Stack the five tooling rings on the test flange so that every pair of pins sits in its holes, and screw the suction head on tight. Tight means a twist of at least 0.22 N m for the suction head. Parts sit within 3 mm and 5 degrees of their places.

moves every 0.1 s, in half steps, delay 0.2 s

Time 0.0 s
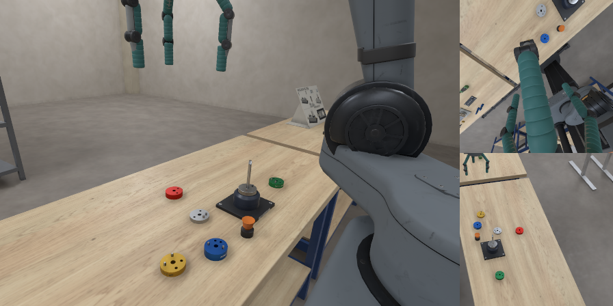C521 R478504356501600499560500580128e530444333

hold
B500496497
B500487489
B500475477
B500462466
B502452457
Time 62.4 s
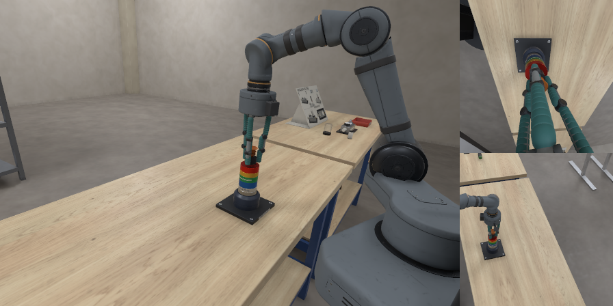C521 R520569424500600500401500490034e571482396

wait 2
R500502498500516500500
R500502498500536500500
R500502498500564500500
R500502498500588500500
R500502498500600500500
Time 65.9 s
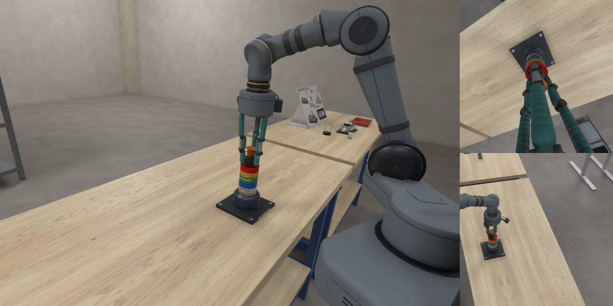C521 R520569424501600500463500407034e570482396

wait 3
R500500500500500500511
hold
hold
R500500500
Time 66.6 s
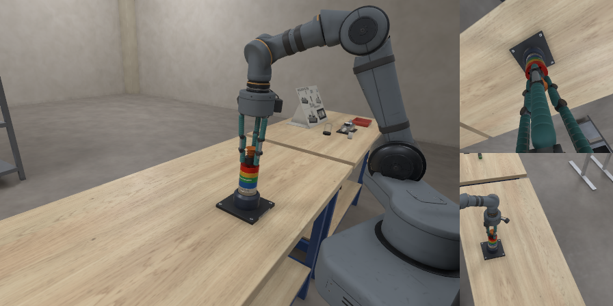C521 R520569424501600500463500407036e570482396

R500500500500496500500
R500500500500464502500
R500502500500422502500
R500502500500402500500
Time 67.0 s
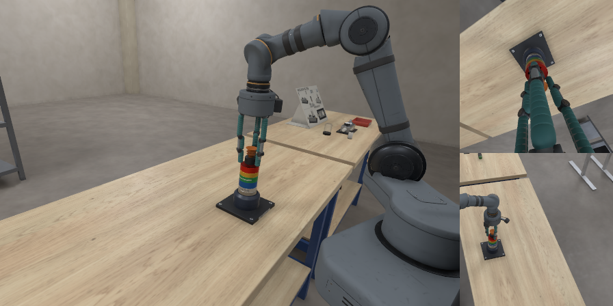C521 R520569424501600500467500406045e570482396

R500500500502396500500
R498500500502396500500
R500500500500396500500
R500500500500396498500
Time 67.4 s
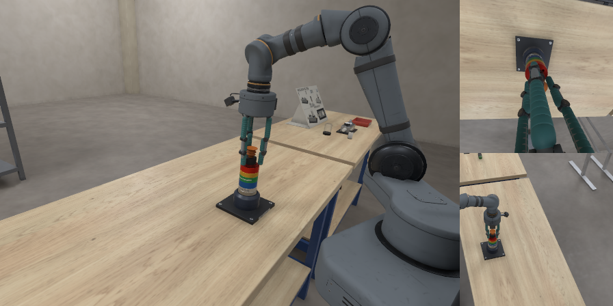C521 R520569424500600500539500408045e570481396

R500500500502396500500
R500500500502398500500
R502500500500398500500
R500500500500396498500
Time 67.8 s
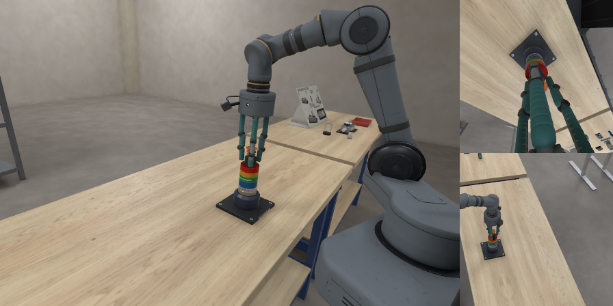C521 R520570424500600500593500463045e570481396

R500500502500396498500
R500500500500396500500
R500500500500396500500
R500500500502396500500
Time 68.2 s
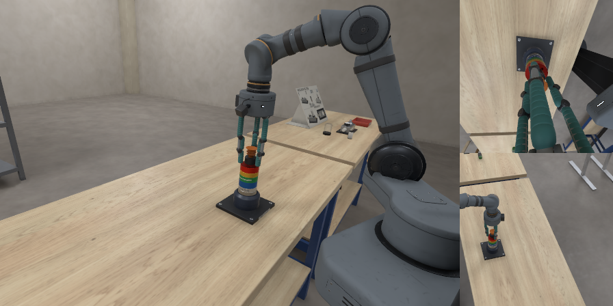C521 R520569424500600500592500539045e570481396

R500500500502398500500
R500500500500398498500
R500500500500396498500
R500500500500396500500
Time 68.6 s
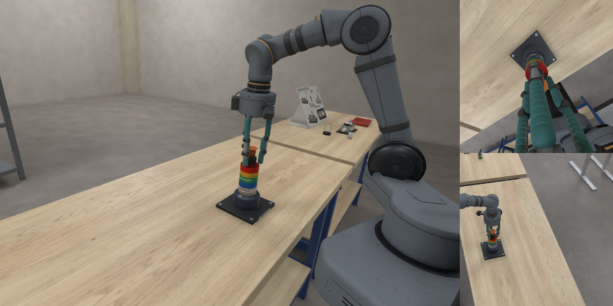C521 R520569424500600500537500593045e570481396

R500500500502396500500e504506501
R500500500502396500500
R500500500500396500500
R498500500500398498500
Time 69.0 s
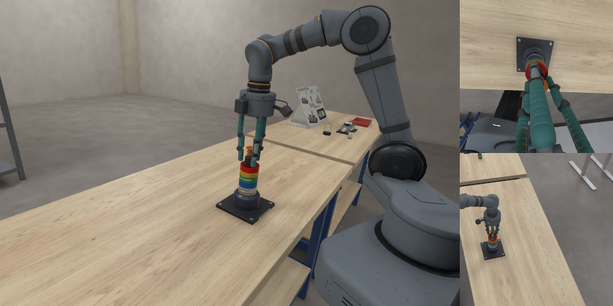C521 R520569424500600500460500592045e571482396

R500500500502398498500
R500500498502396500500
R500500498500398500500
R500500500500432500500
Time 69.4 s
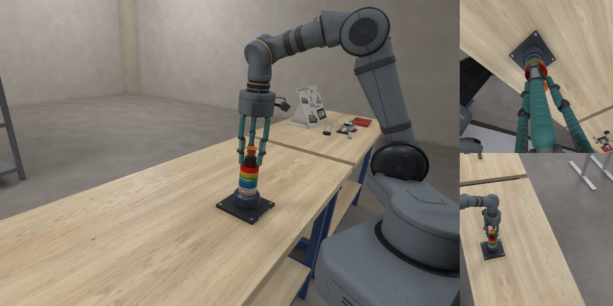C521 R520569424500600500407500537045e571482396

R500500502500474500500
hold
R500500500500500500479
hold
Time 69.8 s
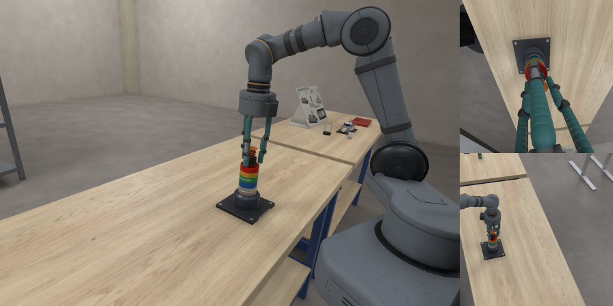C521 R520569424500600500400500497045e571482396

hold
hold
R500500500
hold
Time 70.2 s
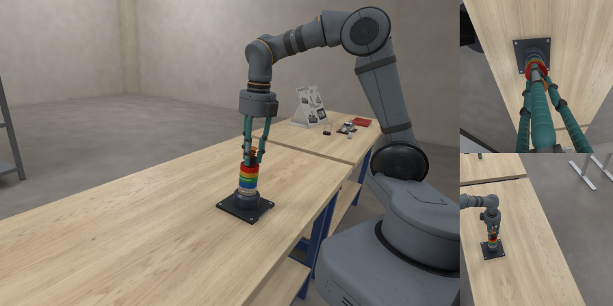C521 R520569424500600500400500497035e571482396

R500500500500504500500
R500500500500538500500
R500500500500582500500
R500500500500606500500
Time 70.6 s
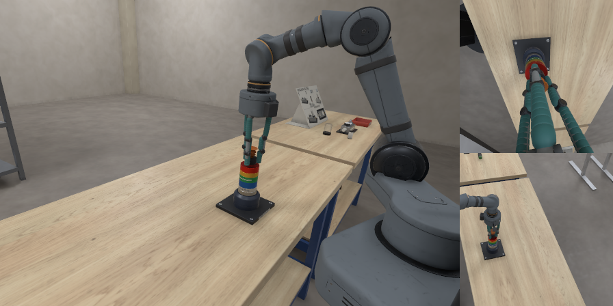C521 R520569424500600500400500502034e571482396

R500500500498610500500
R500500500498610502500e501504504
R500500498500610502500
R500500498498610502500
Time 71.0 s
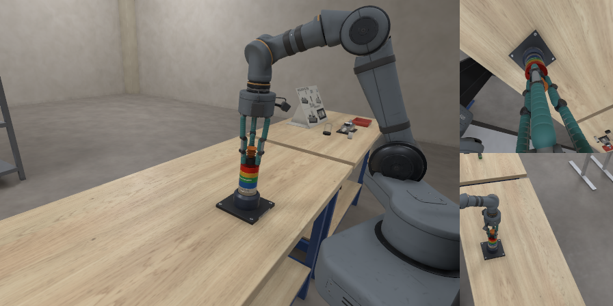C521 R520569424500600500430500572034e570482396

R500500498498610502500
R500500498498610502500
R500500498498610502500
R500500498498610502500
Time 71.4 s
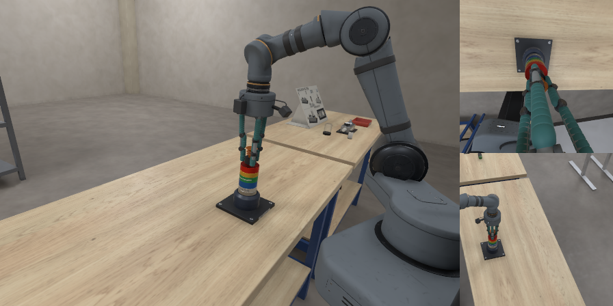C521 R520570424501600500506500600034e570482396

R500500498498610502500
R500500498500610502500e506504501
R500500498501610504500
R500500498501610504500
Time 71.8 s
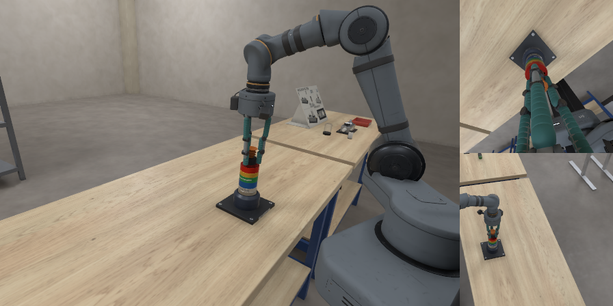C521 R520570424501600500578499563034e570482396

R500500498500612502500
R500500498500612502500
R500500498500610502500
R500500498500610502500
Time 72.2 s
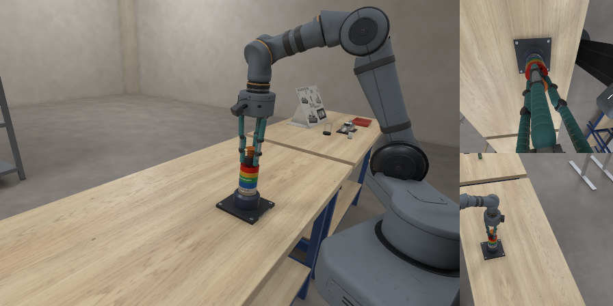C521 R520570424501600500599499484034e570482396

R500500498500610502500
R500500498500610502500
R500500498500610502500
R500500498500610502500
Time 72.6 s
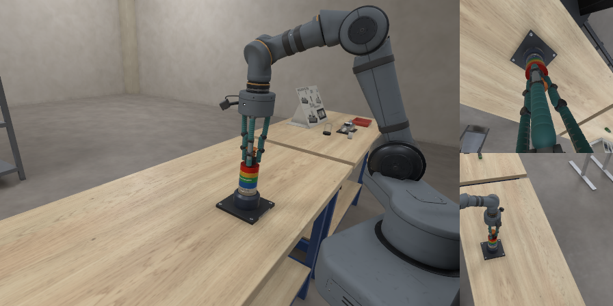C521 R520570424501600500554499416034e570481396

R500500500500608502500e506504501
R500500500500572502500
R500500500500528502500
hold
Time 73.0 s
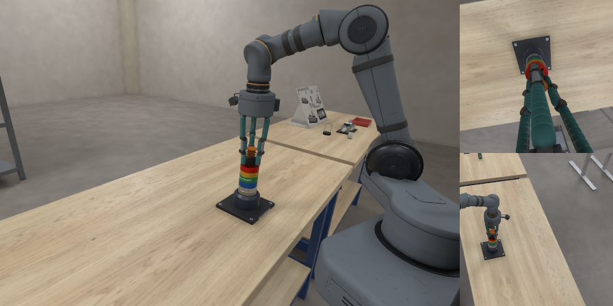C521 R520570424501600500478500402034e570482396

hold
R500500498500500502511
hold
hold
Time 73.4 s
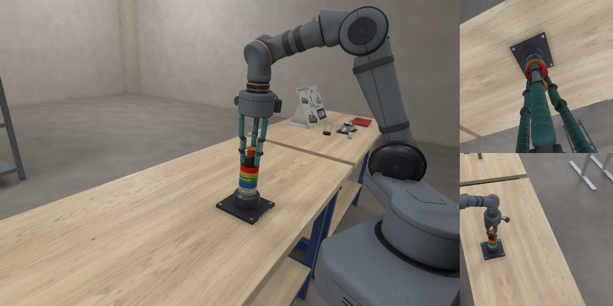C521 R520570424501600500473500404034e570482396

hold
R498500502502496502500
R498500502502462500500
R500500500500418500500
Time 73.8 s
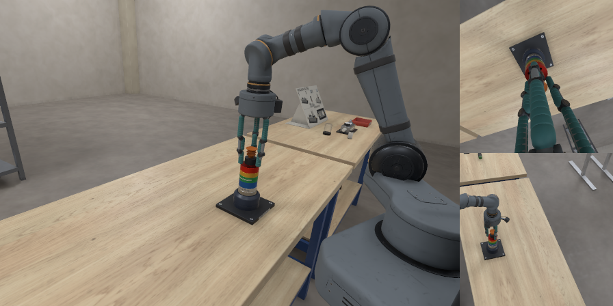C521 R520570424500600500473500404045e570482396

R500500500500396500500
R502500502502392500500
R500500500502390498500
R500500498500390498500
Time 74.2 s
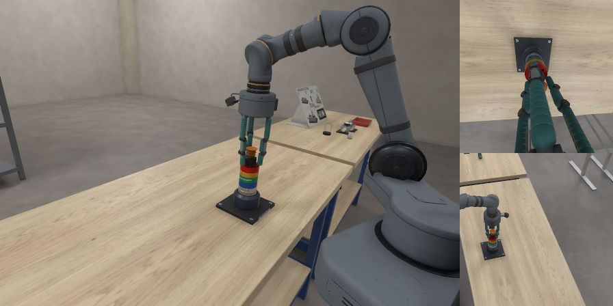C521 R520570424500600500533500406045e571481396

R500500500500390500500
R500500502500390500500
R500500500500390500500
R500500500502390500500
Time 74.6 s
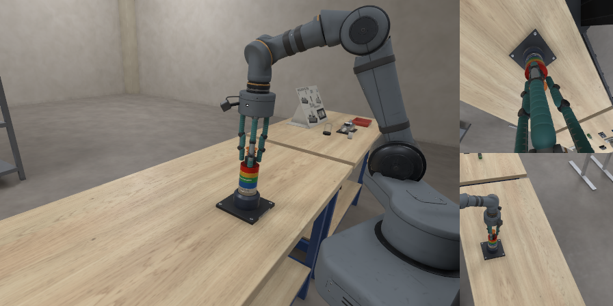C521 R520570424500600500592500461045e570482396

R500500500502390500500
R502500500500390498500
R500500500500390498500
R498500500502390500500
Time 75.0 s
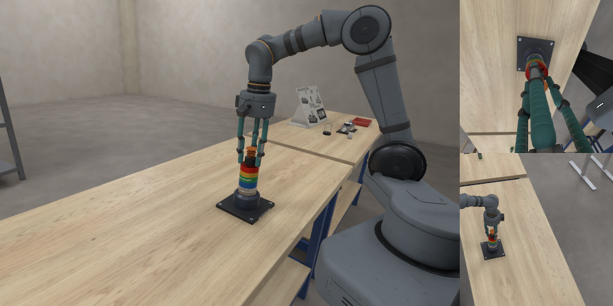C521 R520570424500600500591500542045e570481396

R500500500502390500500
R502500500500390498500
R500500502500390498500
R498500502500390500500
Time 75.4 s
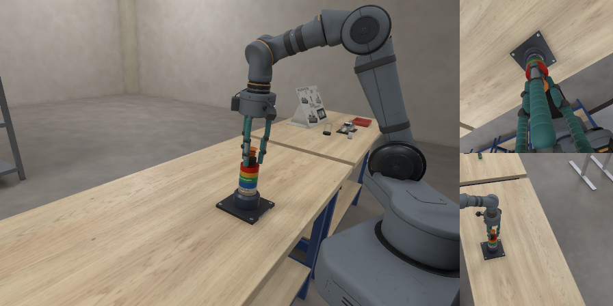C521 R520570424500600500529500596045e570481396

R500500500502390500500e502506502
R502500500502390500500
R500500500502390498500
R498500500500392498500
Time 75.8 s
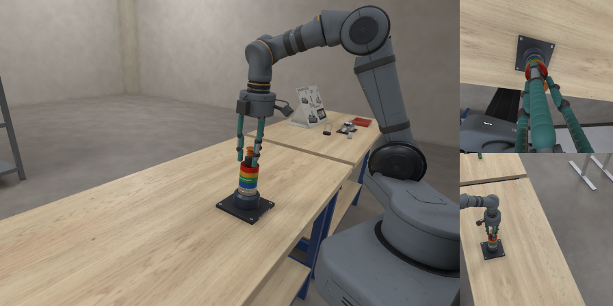C521 R520570424500600500449500586045e571482396

R498502498500390500500
R502500500500394500500
R502498500502428500500
R498500500502472500500
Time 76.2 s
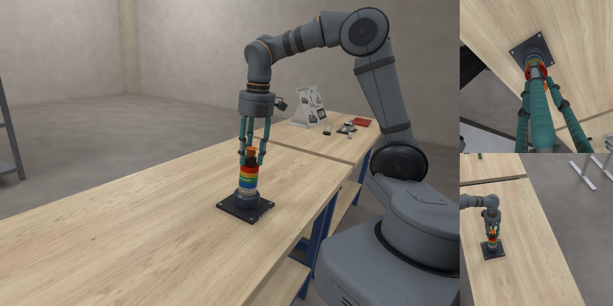C521 R520570424500600500402500520045e571482396

R498502500500494500500
R500500500500500500479
hold
hold
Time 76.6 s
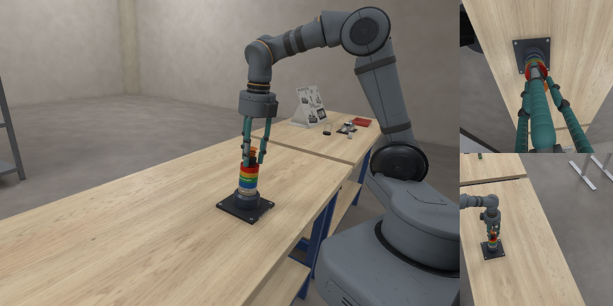C521 R520570424500600500400500497045e571482396

hold
hold
hold
R500500500500504500500
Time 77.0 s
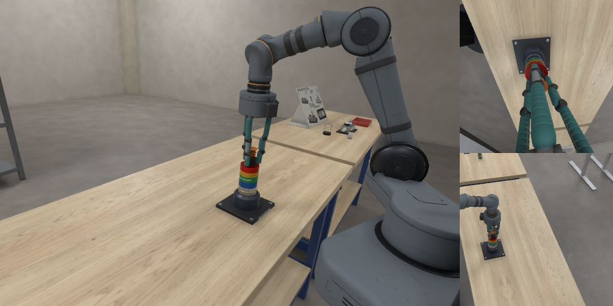C521 R520570424500600500400500498035e571482396

R500500500500538500500
R500500500498582500500
R500500500498604500500
R500500500500608502500
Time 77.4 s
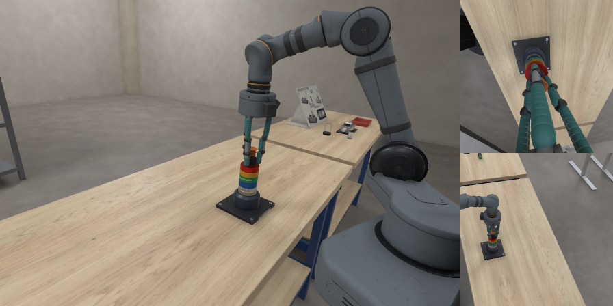C521 R520570424500600500402500518034e570482396

R500500498498610502500e506502501
R500500498498610502500
R500500498498610502500
R500500498498612502500
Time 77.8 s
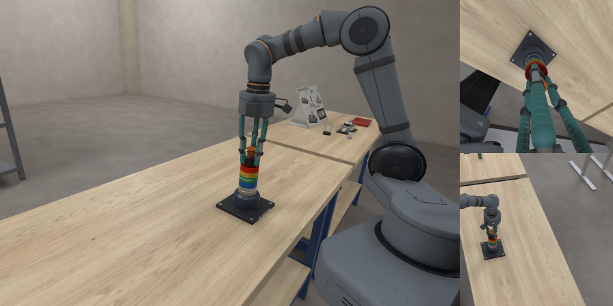C521 R520570424500600500447500585034e570482396

R500500498498610502500
R500500498498610502500
R500500498498610502500
R500500498500610502500
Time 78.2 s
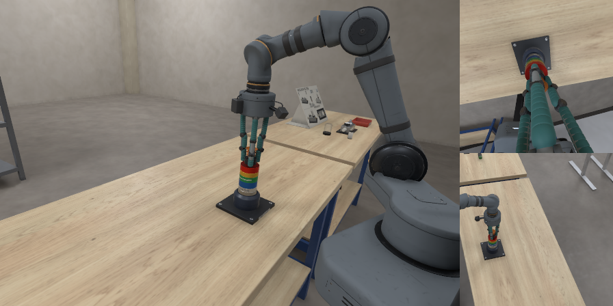C521 R520570424501600500527500596034e570482396

R500500498500610502500e506504501
R500500498501612504500
R500500498501610504500
R500500498500610502500
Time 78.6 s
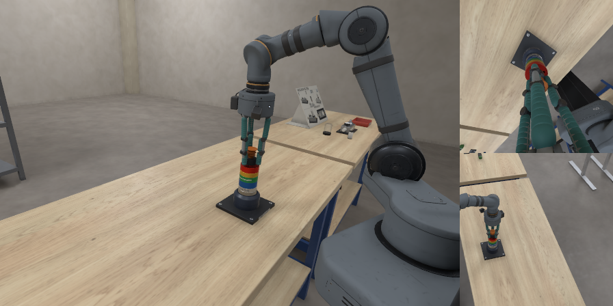C521 R520570424501600500590499544034e570482397

R500500498500610502500
R500500498500610502500
R500500498500610502500
R500500498500610502500
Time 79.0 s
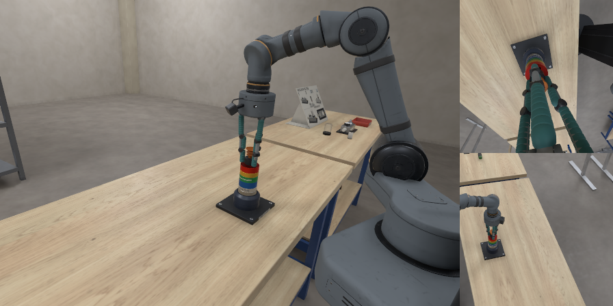C521 R520570424501600500593499463034e570482396

R500500498500610502500
R500500498500610502500
R500500498500610502500
R500500498500608502500e506502499
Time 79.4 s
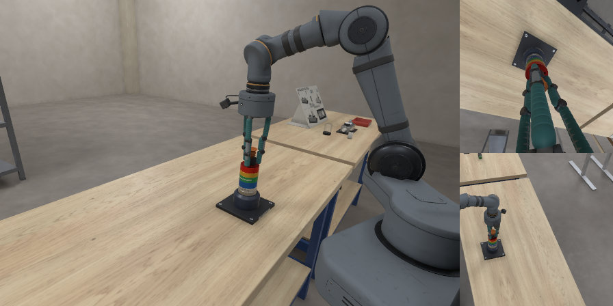C521 R520570424501600500535499406034e570481396

R500500498500574502500
hold
R500500498500506502500
hold
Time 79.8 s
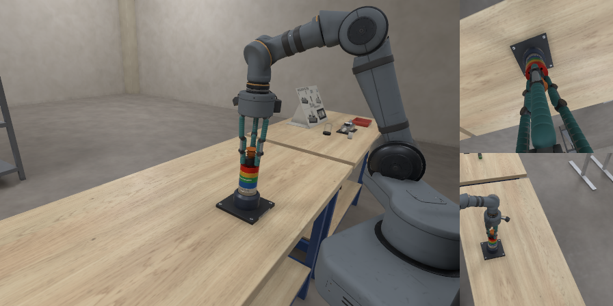C521 R520570424501600499473500404034e570482396

hold
R500500498502498502511
hold
R500500498500498502500
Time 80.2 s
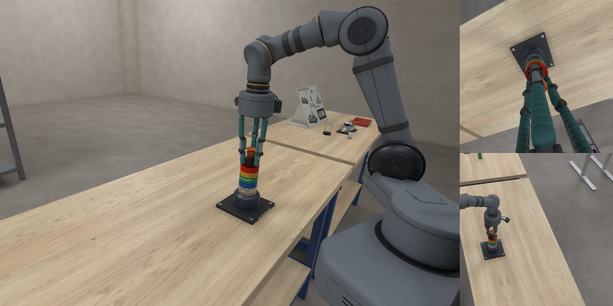C521 R520570424501600500471500404034e570482396

R500500502
R501500504500496500500
R500500502500466500500
R500500500500426500500
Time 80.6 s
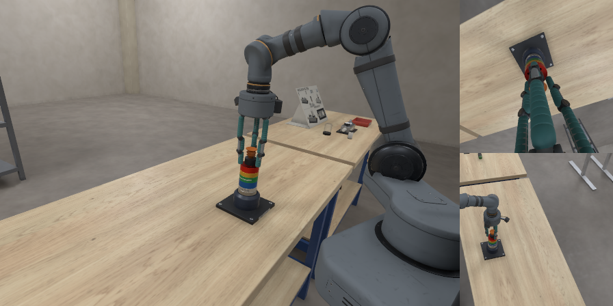C521 R520570424500600500472500404045e570482396

R500500500502402500500
R500500500502398500500
R500500500500398500500
R500500500500398500500
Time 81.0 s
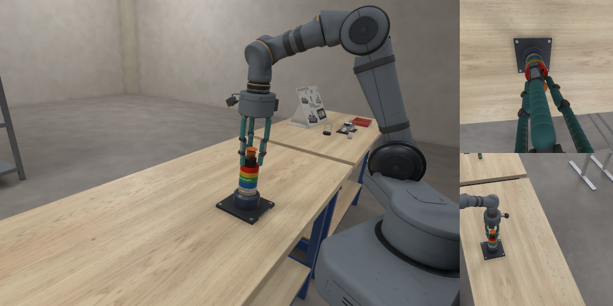C521 R520570424500600500528500404045e570481396

R500500500500398500500
R500500500500398500500
R500500500502400500500
R500500500502400498500
